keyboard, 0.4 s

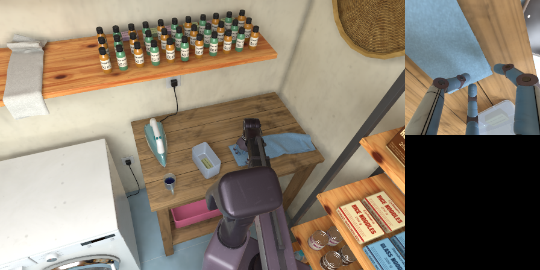R 268 1194 860, -1 100 4, -66 2 -75, 38, tips 0 -13 147, 45 26 147, -14 8 147. Camera 1250, 3 77 64, 100 -4 0

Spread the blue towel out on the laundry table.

> f9 x1
